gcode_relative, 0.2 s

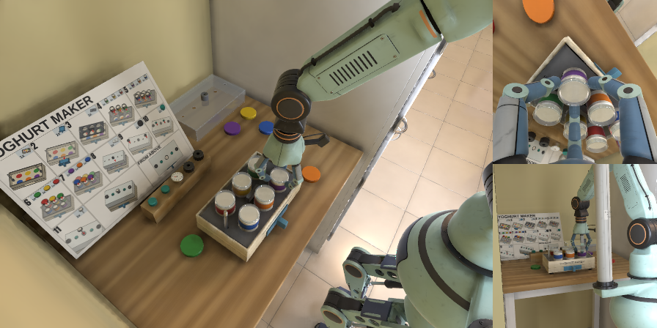R 397 119 932, -1 -3 -100, -26 97 -2, 45, tips 0 -32 146, 26 15 146, -27 15 146. Base. Camera 221 545 1527, 34 -53 -78, -81 -59 4

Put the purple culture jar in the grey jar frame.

G91 G1 X0.1 Y0.0 Z13.5 A0.0 B0.0 C0.0 S51.4
M100 (thumb) 0.0 -1.6 0.2
M100 (index) 1.4 0.9 0.0
M100 (middle) -1.4 1.0 0.0
